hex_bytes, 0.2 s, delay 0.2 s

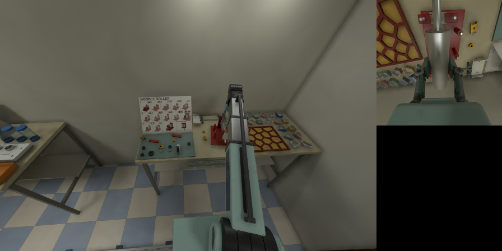R 283 602 698, 0 100 0, -99 0 11, 39. Base. Camera 791, 0 69 72, 100 0 0

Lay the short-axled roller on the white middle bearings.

7F97FD845800800800B92800800800
